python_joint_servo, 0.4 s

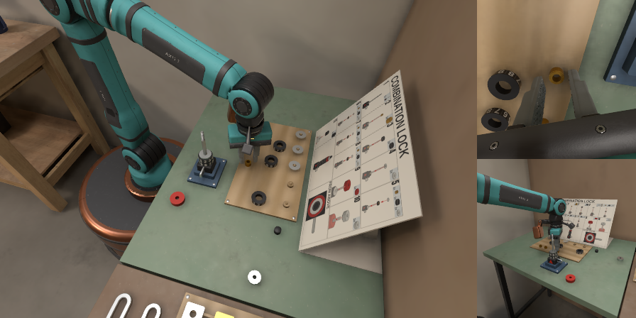R joints 33 -10 117 0 73 -127, 467 -266 39, 0 0 -100, -100 -7 0, 29. Camera 406 -769 655, 4 63 -78, 100 -6 0
arm.servo_j([0.578, -0.166, 2.039, -0.003, 1.267, -2.218])
arm.gripper.move(0.029)

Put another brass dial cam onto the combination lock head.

arm.servo_j([0.579, -0.161, 2.061, -0.003, 1.240, -2.219])
